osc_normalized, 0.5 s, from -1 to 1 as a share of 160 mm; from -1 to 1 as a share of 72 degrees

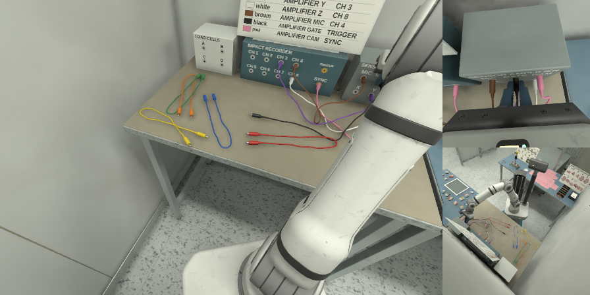R 496 -474 106, 44 -28 -85, -53 -85 0, 11. Base. Head -10 49. Camera 1 136 475, 64 -11 -76, -17 -98 0

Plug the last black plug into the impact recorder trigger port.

[-0.021, 0.009, 0.025, 0.000, 0.000, 0.000, 0.60, 0.000, 0.000, 0.000, 0.000, 0.000]
